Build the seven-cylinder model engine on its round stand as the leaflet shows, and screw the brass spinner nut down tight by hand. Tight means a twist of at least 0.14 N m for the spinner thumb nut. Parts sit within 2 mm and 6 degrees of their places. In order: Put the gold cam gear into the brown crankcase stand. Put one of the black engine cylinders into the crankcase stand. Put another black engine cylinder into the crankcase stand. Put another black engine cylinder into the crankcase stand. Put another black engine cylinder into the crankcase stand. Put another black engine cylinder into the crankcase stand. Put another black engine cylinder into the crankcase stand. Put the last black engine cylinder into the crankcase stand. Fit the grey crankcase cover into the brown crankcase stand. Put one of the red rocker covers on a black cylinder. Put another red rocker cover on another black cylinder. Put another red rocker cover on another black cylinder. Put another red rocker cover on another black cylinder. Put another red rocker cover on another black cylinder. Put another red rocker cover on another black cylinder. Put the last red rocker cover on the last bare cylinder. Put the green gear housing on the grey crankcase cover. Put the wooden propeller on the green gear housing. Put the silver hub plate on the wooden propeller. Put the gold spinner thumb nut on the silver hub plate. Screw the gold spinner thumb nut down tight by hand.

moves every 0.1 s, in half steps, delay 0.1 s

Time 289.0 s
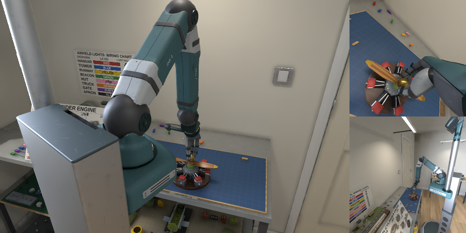C527 R517665477496596471534529590031t516522625i525569626m507568625e505520448

R492496509453422512500t500501500i499500500m500501500
R493498504472442510500m500498500
R497500500488468505500
hold
R500500500500498500500
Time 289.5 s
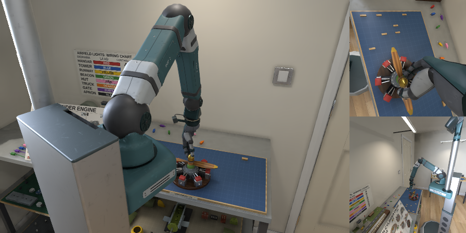C527 R517664478516580442479560577038t515520624i524573625m507573625e502524453

hold
Rt500506500i500494500m500494500
R500502500t500512500i500488500m500488500
Ri500488500m500488500
R500504500t500506500i500494500m500495500
